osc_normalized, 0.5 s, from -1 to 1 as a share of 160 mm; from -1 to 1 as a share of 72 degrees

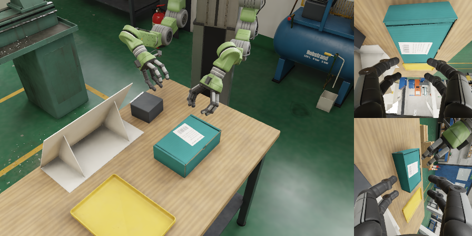R 628 -83 220, 42 72 -56, 28 48 83, 65, tips 19 -41 147, 18 40 147, -18 40 147, -18 -41 146. L 694 112 181, 61 -29 -74, 43 91 0, 57, tips 18 36 145, 18 -36 145, -18 -34 144, -18 34 144. Base. Camera 1652 340 1018, -70 -24 -67, -32 95 0

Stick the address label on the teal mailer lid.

[0.000, 0.003, 0.000, 0.000, 0.000, 0.000, -0.04, 0.000, 0.000, 0.000, 0.000, 0.000, 0.000, 0.000, 0.000, 0.000, 0.000, 0.000, 0.000, -0.264, 0.293, 0.190, 0.022, 0.050, -0.004, -0.11, 0.000, 0.009, 0.002, 0.000, 0.000, 0.000, 0.000, 0.000, 0.000, 0.000, 0.000, 0.000, 0.000, 0.000, 0.000]
